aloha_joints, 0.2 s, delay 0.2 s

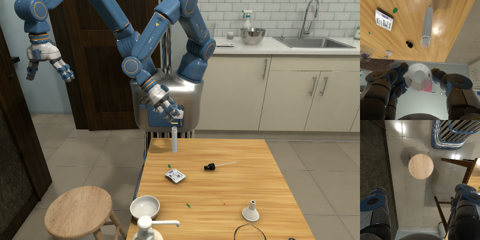R joints 3 16 -21 92 -14 66 -107, 431 -395 305, 0 0 -100, 0 100 0, 115, tips 0 -72 116, 15 70 117, -15 70 117. L joints -34 54 -1 100 -62 75 70, 467 57 181, 23 68 -69, -97 16 -17, 31, tips 0 27 116, 16 -28 118, -15 -27 117. Torso joints 148. Camera 1264 104 579, -88 -2 -48, -3 100 0
[-0.595, 0.939, -0.026, 1.737, -1.084, 1.307, 1.227, 0.27, 0.000, 0.027, 0.116, 0.016, -0.028, 0.118, -0.015, -0.027, 0.117, 0.047, 0.277, -0.361, 1.610, -0.248, 1.148, -1.871, 1.00, 0.000, -0.072, 0.116, 0.015, 0.070, 0.117, -0.015, 0.070, 0.117, 0.148]

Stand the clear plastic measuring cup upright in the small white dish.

[-0.481, 0.847, 0.030, 1.734, -1.024, 1.164, 1.123, 0.14, 0.000, 0.023, 0.114, 0.015, -0.024, 0.117, -0.015, -0.024, 0.116, 0.047, 0.276, -0.361, 1.611, -0.249, 1.148, -1.871, 1.00, 0.000, -0.072, 0.116, 0.015, 0.070, 0.117, -0.015, 0.070, 0.117, 0.148]
